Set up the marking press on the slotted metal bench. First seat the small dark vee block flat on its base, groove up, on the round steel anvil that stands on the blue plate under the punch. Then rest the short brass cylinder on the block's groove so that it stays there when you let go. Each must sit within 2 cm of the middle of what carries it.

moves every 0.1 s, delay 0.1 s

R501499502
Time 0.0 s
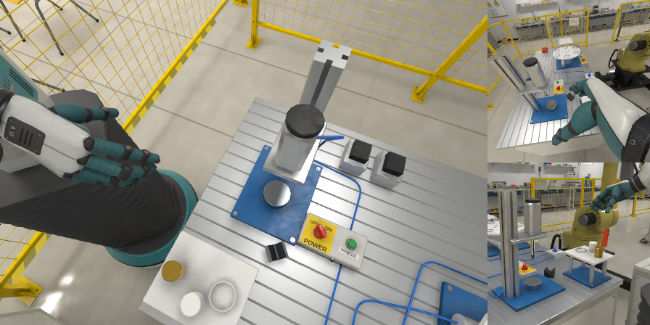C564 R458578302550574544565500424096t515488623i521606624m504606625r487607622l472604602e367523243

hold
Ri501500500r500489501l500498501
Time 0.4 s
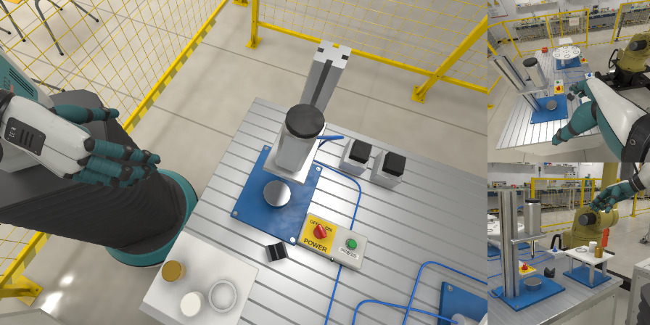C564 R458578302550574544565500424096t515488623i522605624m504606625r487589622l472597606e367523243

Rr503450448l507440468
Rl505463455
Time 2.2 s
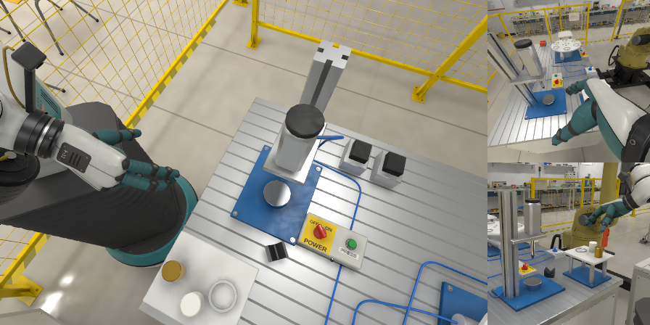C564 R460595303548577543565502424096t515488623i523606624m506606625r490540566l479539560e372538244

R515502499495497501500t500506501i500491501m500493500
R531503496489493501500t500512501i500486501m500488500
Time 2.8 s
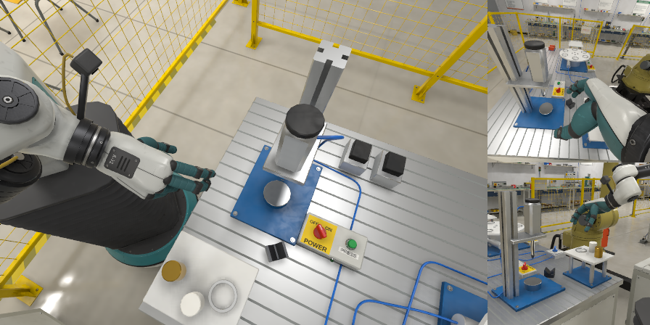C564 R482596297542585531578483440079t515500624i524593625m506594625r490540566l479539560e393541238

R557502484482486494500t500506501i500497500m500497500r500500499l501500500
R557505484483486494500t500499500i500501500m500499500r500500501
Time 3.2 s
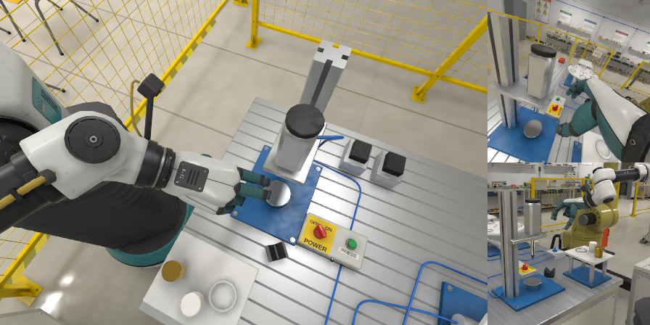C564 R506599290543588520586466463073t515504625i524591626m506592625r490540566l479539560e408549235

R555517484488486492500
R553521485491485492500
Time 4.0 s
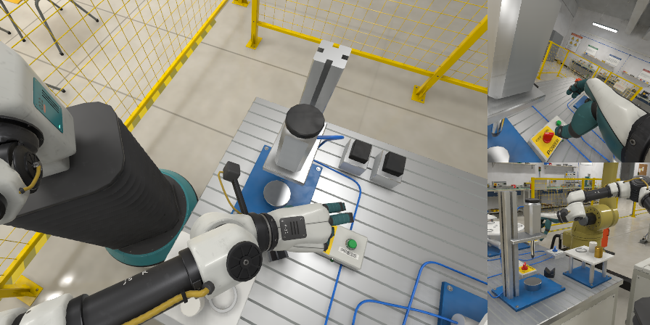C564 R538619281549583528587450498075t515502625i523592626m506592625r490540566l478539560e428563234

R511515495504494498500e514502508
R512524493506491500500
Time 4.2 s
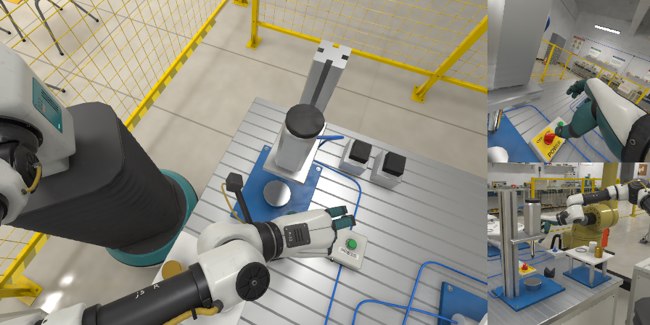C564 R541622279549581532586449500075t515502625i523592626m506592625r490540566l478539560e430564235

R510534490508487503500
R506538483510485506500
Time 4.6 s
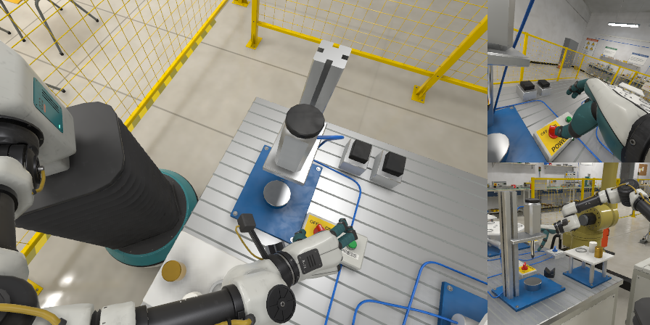C564 R543637274534579551588455511075t515502625i523592626m506592625r490540566l478539560e440568240

R484533476507485516500
R480528476505487518500
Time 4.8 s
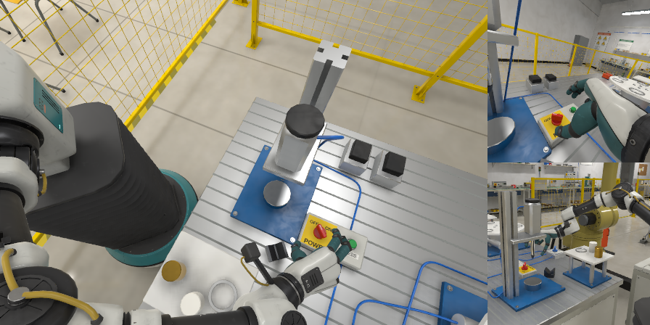C564 R540645269520579558591463519075t515502625i523592626m506592625r490540566l478539560e445572243

R477524478504488519500
R477519480503490518500
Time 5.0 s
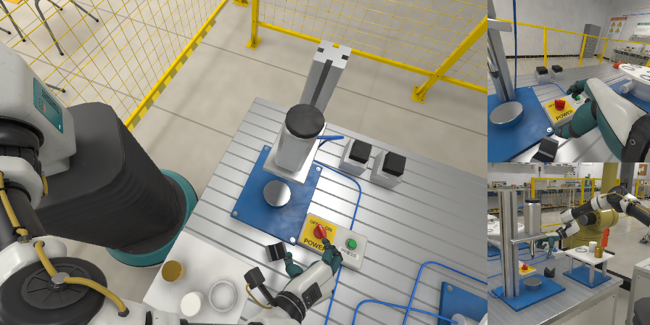C564 R535650264504579562593475526075t515502625i523592626m506592625r490540566l478539560e449576246

R479515483501492515500
R482511487500494513500
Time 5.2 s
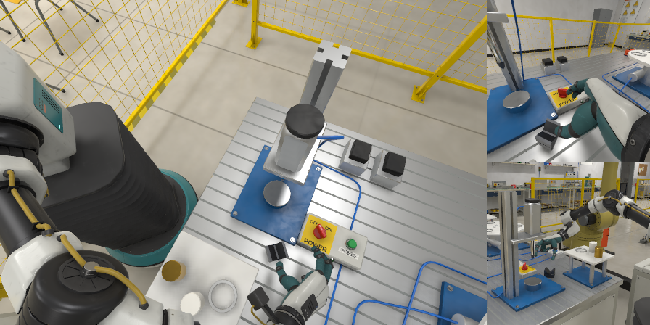C564 R531654260491578562594485531075t515502625i523592626m506592625r490540566l478539560e452580247

R485507491500495510500
R490503495500497506500
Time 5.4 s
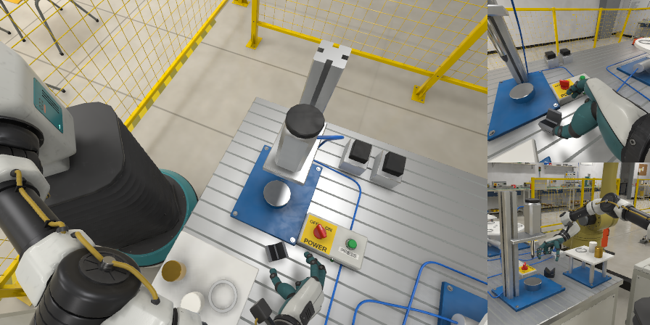C564 R528656258483577562594493534075t515502625i523592626m506592625r490540566l478539560e454583249

hold
hold
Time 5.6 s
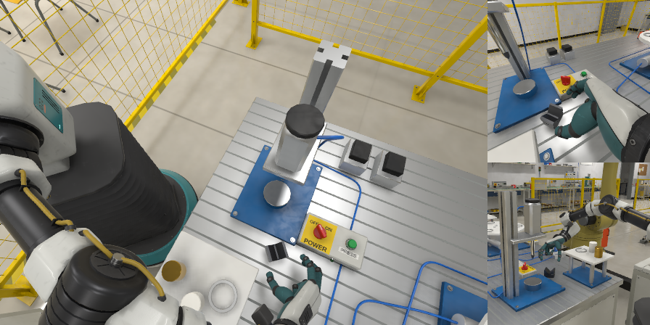C564 R527656257481576562593495535075t515502625i523592626m506592625r490540566l478539560e454583249

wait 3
R496496502
hold
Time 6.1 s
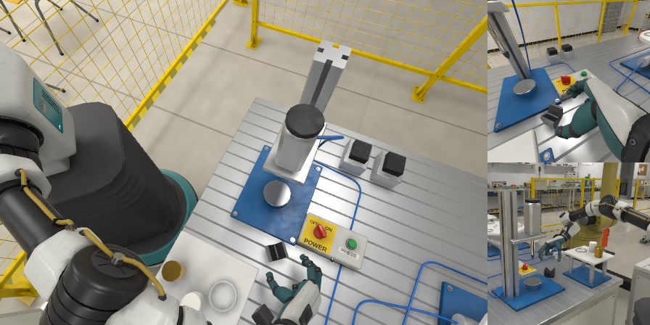C564 R527656257481576562593495535075t515502625i523592626m506592625r490540566l478539560e454583249

R496496502
hold
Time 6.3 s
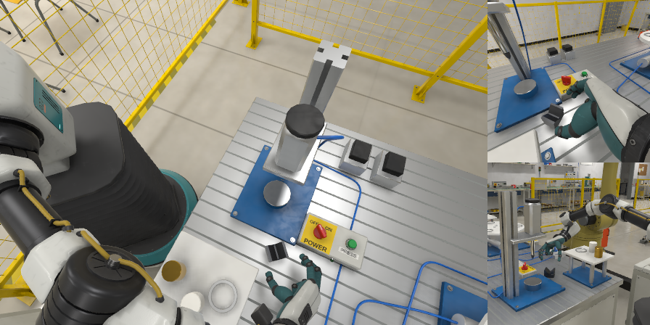C564 R526656257481576562593495535075t515502625i523592626m506592625r490540566l478539560e454582249

hold
hold
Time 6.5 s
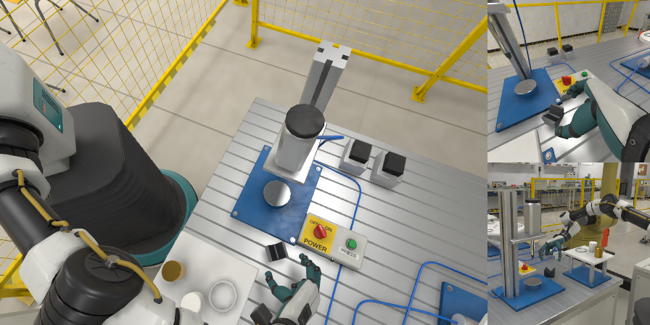C564 R526656257481576562593495535075t515502625i523592626m506592625r490540566l478539560e453582248

R496505505m500499500
R494512509499500500500t500510500i500496500m500495499r500500499l500500499
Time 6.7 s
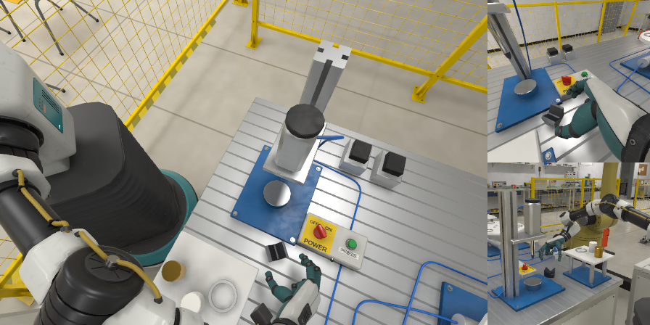C564 R526657258481576562593494535075t515502625i523592626m506592625r490540566l478539560e454582249

R492517512t500503500m501497500r500501500l501500500
R493517513t500512500i500494500m500493500r500500499l501500499
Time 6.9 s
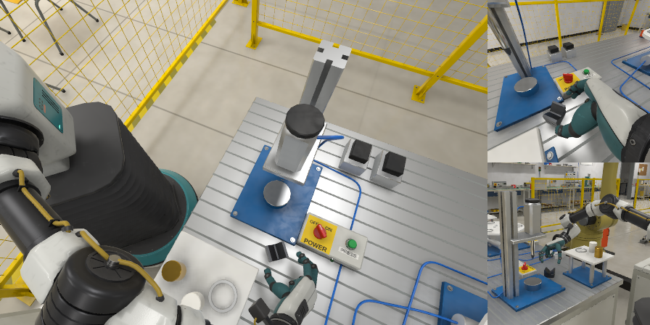C564 R525661260481577561593495535066t515508625i523589626m506588625r490540566l479539559e454583249

R493516513t500498500i500499500m500500501r500500501l500500501
R494513512i500501500m500501500
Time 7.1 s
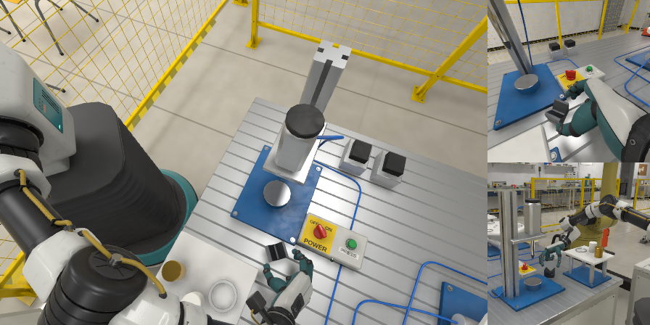C564 R524665262481577561593495535060t515511625i523586626m506586625r490540566l479539559e454584249

R495510511
R495508509
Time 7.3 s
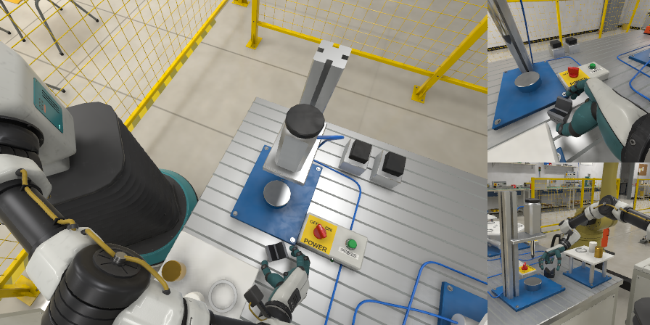C564 R523667265481577561593495535067t515507625i523588626m506588625r490540567l478539560e455584250

R496506508
R497504506
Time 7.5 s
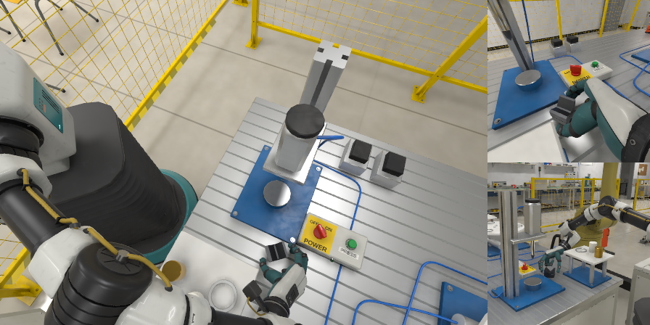C564 R523669266481577561593495535067t515506625i523588626m506588625r490540567l478539560e455584250

hold
hold
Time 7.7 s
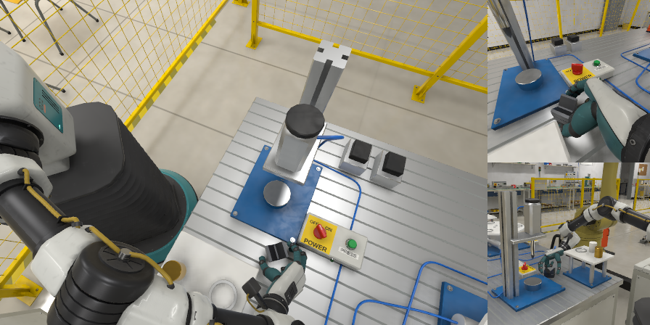C564 R523670267481577561593495535067t515506625i523588626m506588625r490540567l478539560e456585251

hold
Rt500503500i500496500m500495500
hold
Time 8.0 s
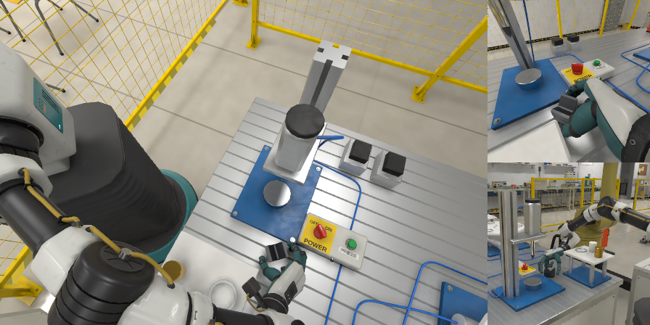C564 R523670267481577561593495535066t515506625i523587626m506587625r490540567l478539560e456585250

Rt500503500i500496500m500495500
Rt500503500i500496500m500495500
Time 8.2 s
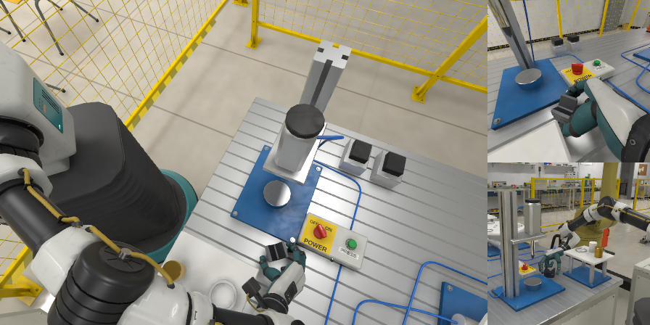C564 R523670267481577561593495535060t515509625i523584626m506583625r490540567l478539560e456585250

Rt500503500i500496500m500495500
Rt500503500i500495500m500495500
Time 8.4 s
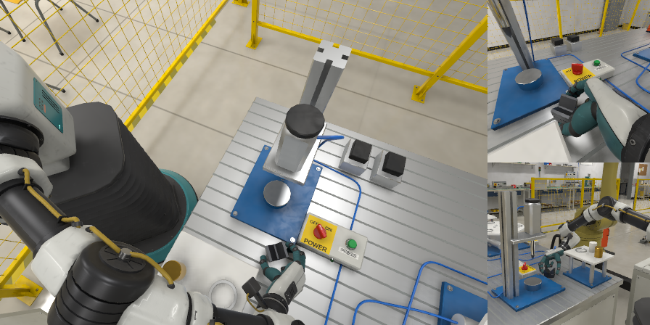C564 R523670267481577561593495535056t515510625i523582626m506580625r490540567l478539560e456585250

Rt500503500i500495500m500495500
Rt500504500i500495500m500495500
Rt500504500i500500499m501500500
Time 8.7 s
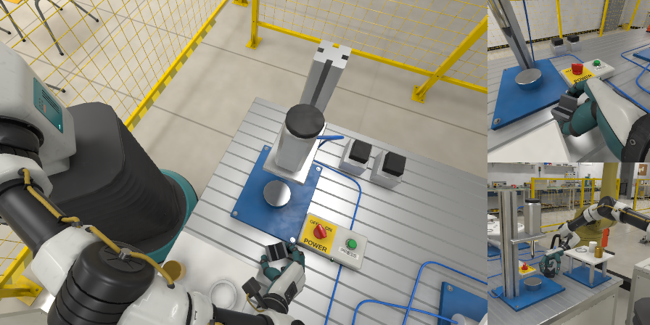C564 R523670267481577561593495535049t515513625i524578626m506576625r490540567l478539560e456585251

R497498501t500504500i500501500m500501500
Rt501513498i500492499m500493498r500500498l501500498
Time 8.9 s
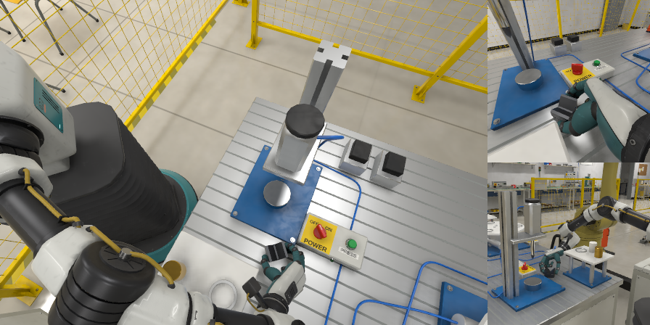C564 R523670267481577561593495535049t515514625i524579625m507577625r490540567l478539560e455585250

Rt502527494i499483498m499484496r500500497l501500497
Rt503537488i498477495m499479493
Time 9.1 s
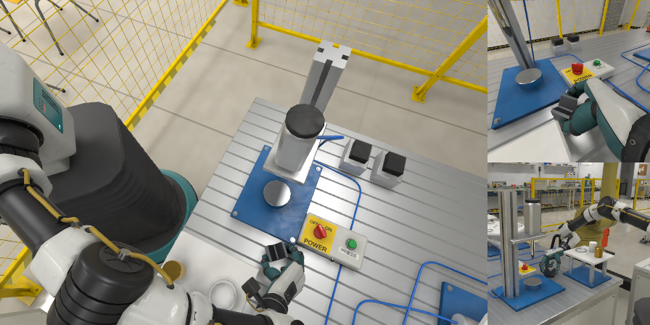C564 R523670267481577561593495535045t515516624i524577625m506575625r490540564l479539558e455585250

Rr500500497l501500497
Rt503539488i498477495m499479493r500500497
Rr500500497l500500498
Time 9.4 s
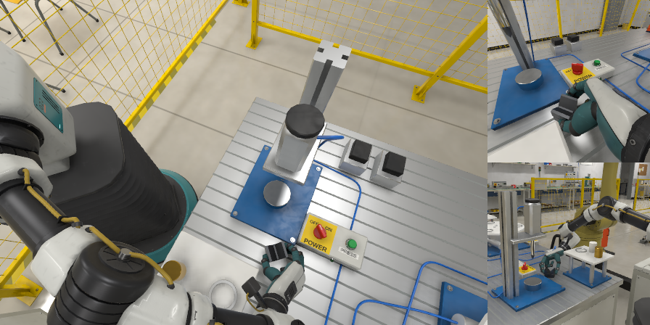C564 R523670267481577561593495535044t515517624i523577625m506575625r491540562l479539556e455585250

Rr500500497l500500498
hold
Rt503539487r500500497l500501498
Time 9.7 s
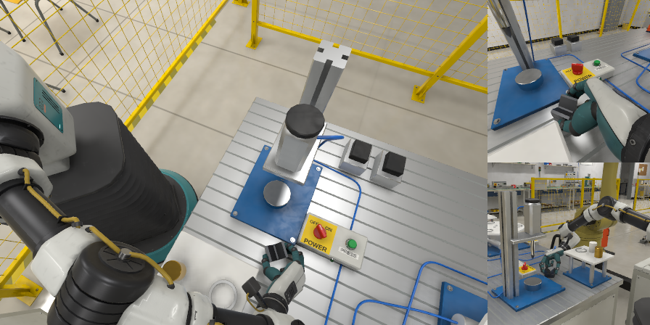C564 R523670267481577561593495535044t515516625i524576626m506574625r491540560l479539554e455585250

R498495500
R497484500
R498470502r499501499l500501498
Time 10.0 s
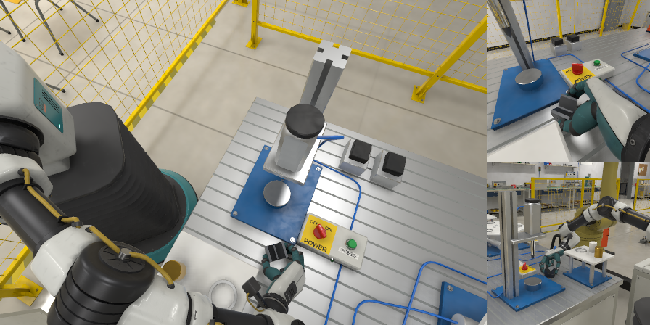C564 R522670267481577561593495535044t514516624i523576626m506574625r491540558l479540553e454583249

R503460515500503500500
R508459530499506500500t507540487i498479495
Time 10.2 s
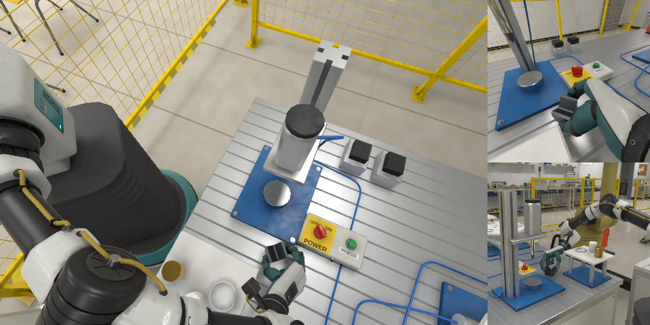C564 R523663267481577561594495535044t512516624i523575626m506574625r490540557l479541552e451578247

R508466545499509500500r500501499l500501499
R504476552500512500500
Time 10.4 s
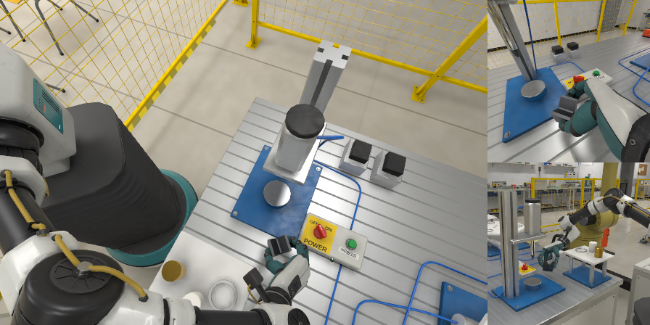C564 R525656274484577562595495530044t513516624i523575626m506574625r490541557l478541551e449571247

R498488554501513499500
R494495551501513499500r500502499
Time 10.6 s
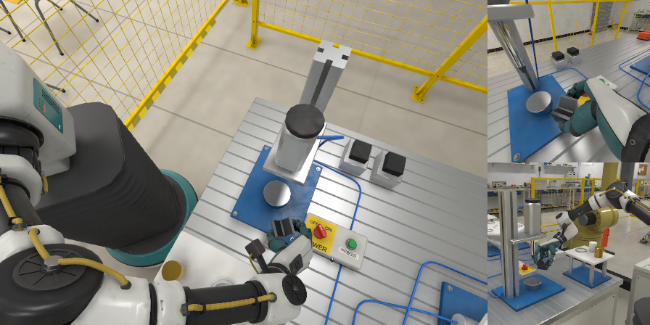C564 R526653286490577563598495521044t514516624i523576626m506574625r490541556l478542551e447566249

R493502543501509500500
R494506535500505501500
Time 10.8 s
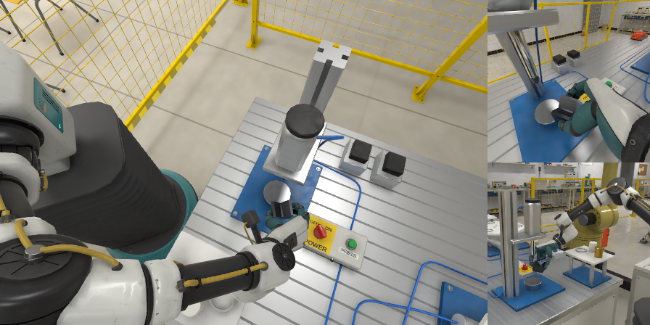C564 R525653296496577564599495513044t514516624i523576626m506574625r490542556l478542551e448563252

R496507527
R498505520
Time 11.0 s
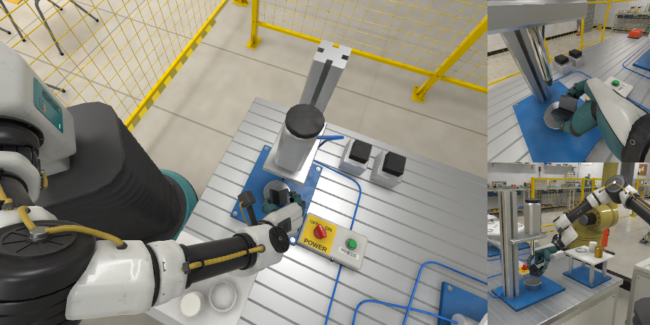C564 R524655302496577564599496511044t514516624i523576626m506574625r490543556l478542551e451562256

R499501511
hold
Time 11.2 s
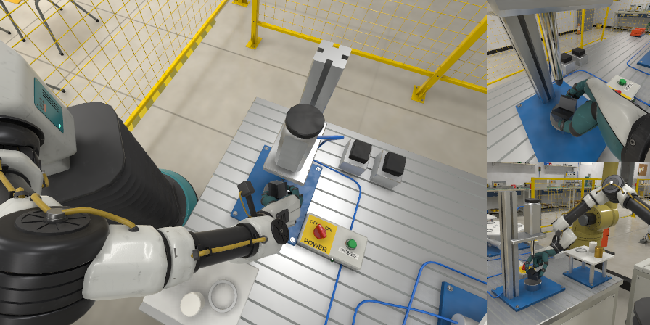C564 R524656306496577564599496511044t514516624i523576626m505574625r490543556l478542551e452563258

hold
hold
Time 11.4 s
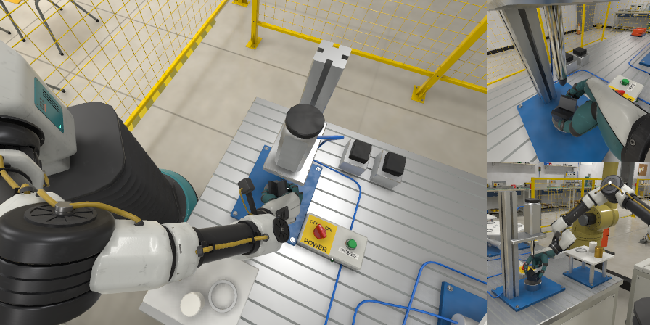C564 R524656306496577564599496511044t514516624i523576626m505574625r490543556l478542551e452563258

hold
R499497501
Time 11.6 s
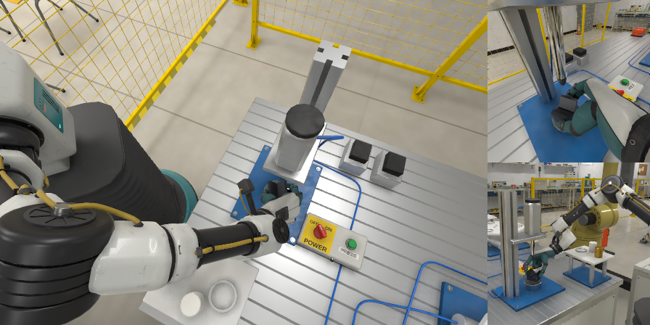C564 R524656306497577564599496511044t514516624i523576626m505574625r490543556l478542551e452563258

R499499502
R500501502
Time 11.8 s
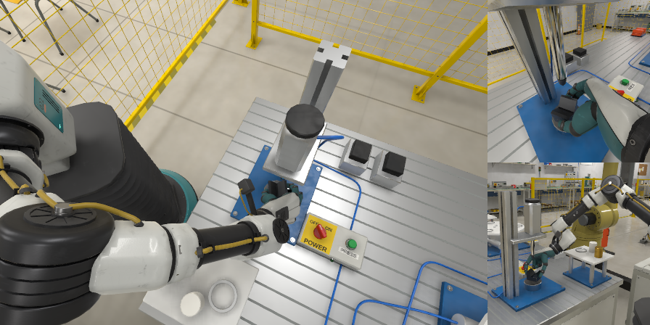C564 R525656307497577564599496511044t514516624i523576626m505574625r490543556l478542551e452563259

R501502502
R501502502t507541487
